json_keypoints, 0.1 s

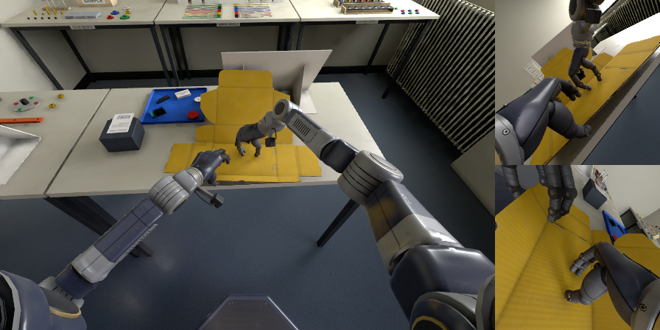R 638 9 869, 2 6 -100, 25 97 7, 34, tips 14 6 124, 24 55 126, 6 55 126, -10 40 66, -21 39 60. L 518 89 912, 41 -18 -89, -82 36 -45, 62, tips 16 -5 124, 24 -82 125, 6 -82 125, -10 -40 66, -21 -39 60. Base. Head 0 52. Camera 104 2 1463, 62 0 -78, 0 -100 0
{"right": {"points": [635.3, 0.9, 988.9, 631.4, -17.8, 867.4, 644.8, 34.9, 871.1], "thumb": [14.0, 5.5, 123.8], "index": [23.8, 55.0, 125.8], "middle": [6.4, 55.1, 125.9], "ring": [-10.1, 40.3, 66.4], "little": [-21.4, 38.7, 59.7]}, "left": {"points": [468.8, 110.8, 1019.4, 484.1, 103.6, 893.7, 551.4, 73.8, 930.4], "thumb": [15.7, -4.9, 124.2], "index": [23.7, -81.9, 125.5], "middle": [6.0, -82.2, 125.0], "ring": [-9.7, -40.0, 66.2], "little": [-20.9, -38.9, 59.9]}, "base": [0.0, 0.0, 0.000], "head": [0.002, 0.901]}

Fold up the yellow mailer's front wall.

{"right": {"points": [633.6, -3.7, 974.7, 630.8, -14.5, 853.2, 641.8, 28.4, 857.2], "thumb": [15.0, 16.5, 124.8], "index": [22.8, 52.0, 124.8], "middle": [6.4, 52.1, 124.9], "ring": [-10.1, 40.3, 65.4], "little": [-21.1, 38.8, 59.9]}, "left": {"points": [506.2, 105.5, 1036.1, 520.3, 100.7, 912.6, 577.2, 80.0, 937.2], "thumb": [14.7, -16.9, 124.2], "index": [23.7, -82.1, 125.5], "middle": [6.0, -82.2, 124.9], "ring": [-9.8, -40.6, 65.8], "little": [-20.7, -38.9, 60.1]}, "base": [0.0, 0.1, 0.000], "head": [0.004, 0.898]}
